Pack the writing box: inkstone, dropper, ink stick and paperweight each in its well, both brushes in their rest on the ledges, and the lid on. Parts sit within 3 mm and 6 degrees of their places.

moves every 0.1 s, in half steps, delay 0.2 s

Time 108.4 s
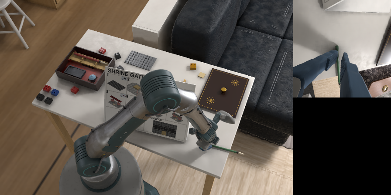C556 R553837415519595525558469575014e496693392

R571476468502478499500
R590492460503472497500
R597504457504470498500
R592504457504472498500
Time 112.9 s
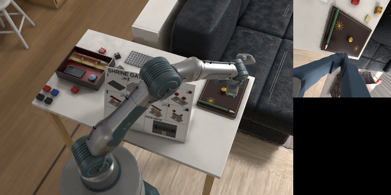C556 R581808463514594530532467589000e499702409

hold
hold
hold
hold
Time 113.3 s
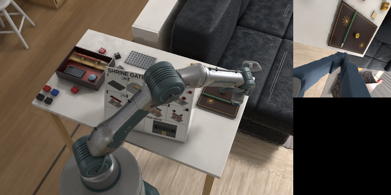C556 R585809456513594531532466588000e501702406

hold
hold
hold
hold
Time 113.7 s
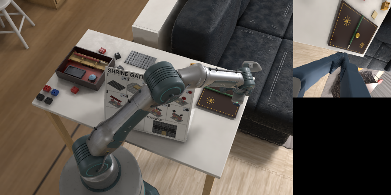C556 R585809455513594531532466588000e501702406

R499502503
R493506510498492501500
R485512520494484501500
R473520534488470503500
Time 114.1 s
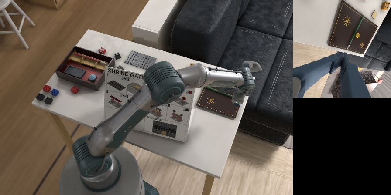C556 R585809456512594531530466589000e501702406

R464526547486458502500
R458530554484450503500
R454532555483448501500
R454532555482446499500
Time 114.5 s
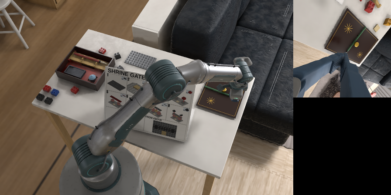C556 R578814464503597524505476597000e503707413

R454532555481446497500
R454532555483446497500
R454532555484448494500
R455532557483448492500
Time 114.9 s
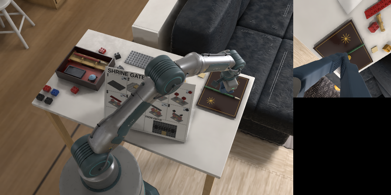C556 R569820475497599511466488593000e502714424

R455534557483446492500
R457534556486446489500
R457534552488450488500
R458534549491454489500
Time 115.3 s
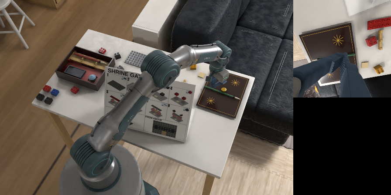C556 R559827486502600499433501574000e497719435

R464536547491458491500
R474530536494468492500
R485520524497480493500
R492508512
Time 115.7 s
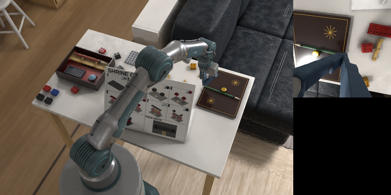C556 R552833495510599495414511550000e492722442

R496504506500498500500
hold
hold
R502510504
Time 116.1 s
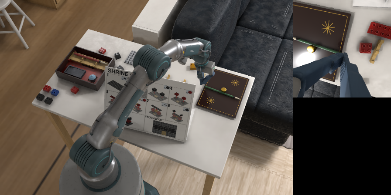C556 R551834496511599495412512547000e491722443

R501520502
R501530502
R501532502
R501524502
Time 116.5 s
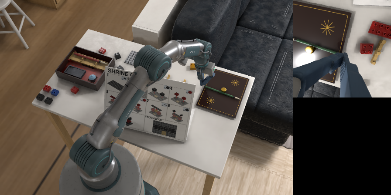C556 R551837496511599495412512547000e492724443

R503514501
R503506501
R506504499
R513502494
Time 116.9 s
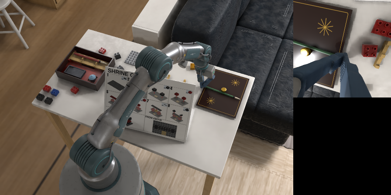C556 R552840495511599495413512547000e493726444

R519504489
R524504485
R529502481
R530502480
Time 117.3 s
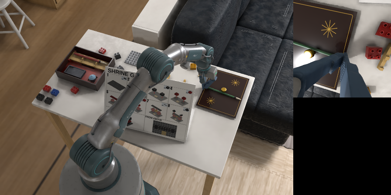C556 R555841493511599495412512547000e495726442

R530502480
R528504479
R526502480
R520502487
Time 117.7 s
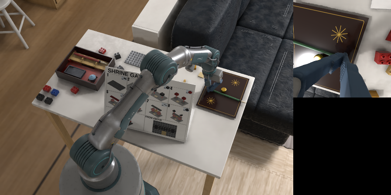C556 R561841488511599495412512547000e498726440

R515502494
R506502499
hold
hold
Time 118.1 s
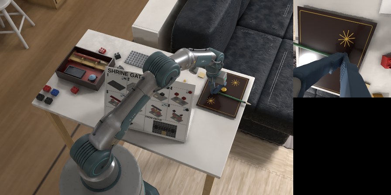C556 R564841485511599495412512547000e499727438

hold
R499498503
R497492503
R497474503
R499460503498504501500
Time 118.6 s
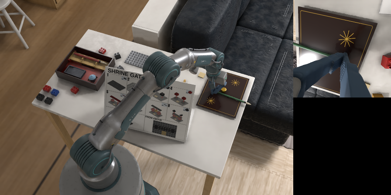C556 R564840485511599495413512547000e499726438

R510456498502514504500
R521462493503524507514
R534478487507538510500
R541492484510548513500
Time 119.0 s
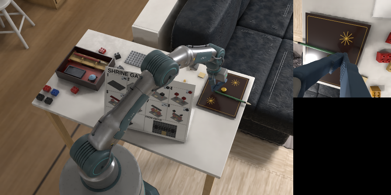C556 R565832485509599495416511553000e499723436

R546500480512554512500
R548500479514554511500
R546500480513554510500
R548500481515556509500
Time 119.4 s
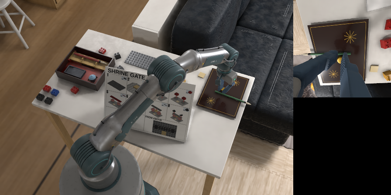C556 R574829481500600501438499579014e506728431

R547502482516556506500
R546502480517554503500
R547498482518554501500
R547500482518554501500
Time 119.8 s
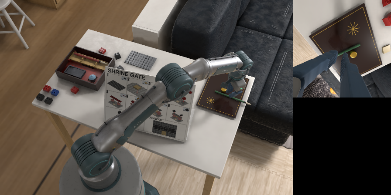C556 R583829476497599512475487596014e512730424

R546504480518554501500
R546510480517554499500
R546510480515552495500
R542512481515548494500
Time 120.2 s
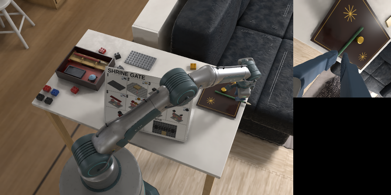C556 R593829471503597525514475596014e515729418

R530510489511536495500
R519508494507524497500
R510504498503512497500
R504502500
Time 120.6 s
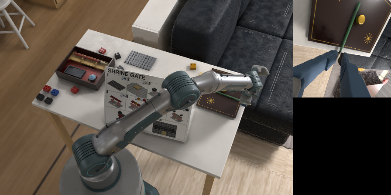C556 R600831467515594531541465584014e515727415

hold
hold
R502502510
R505504515
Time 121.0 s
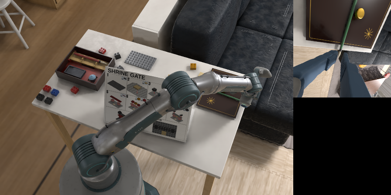C556 R602832467517593532544464582014e515727415

R504510520
R506518519
R504530514
R503540507
